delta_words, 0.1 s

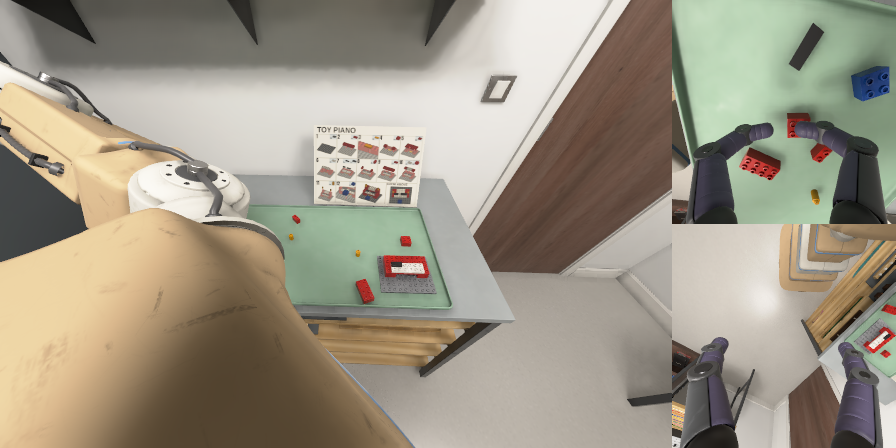R 334 193 -108, 0 100 0, -53 0 84, 126, tips 0 -74 146, 0 74 147. L -341 566 424, 1 100 0, -17 1 98, 22, tips 0 20 130, 0 -19 131. Base. Head 58 46. Camera 613, 0 72 70, 100 0 0

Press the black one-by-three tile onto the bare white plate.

R right 0 L left 47 down 8 away 7 cw 16i500500500 B500500500
